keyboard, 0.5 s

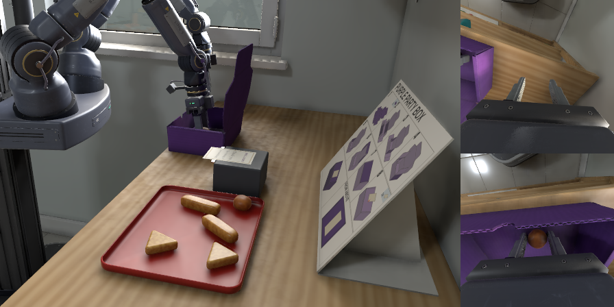R -67 419 1195, 17 99 -4, 25 0 97, 44. L -66 328 1433, 17 99 0, -3 1 100, 50. Base. Camera 437, 2 38 93, 100 -5 0

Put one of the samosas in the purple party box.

R> d1 r23 z5
